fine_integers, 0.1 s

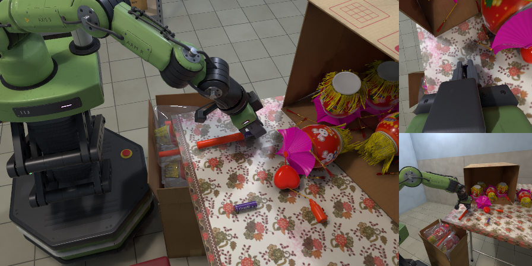R 345 548 28, -1 54 -84, 100 0 -1, 13. Camera 881 268 704, -63 15 -76, 24 97 0
34460,54770,2826,-18960,-18998,-5463,1274

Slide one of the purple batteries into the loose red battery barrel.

34505,54812,2321,-19651,-19727,-4571,31
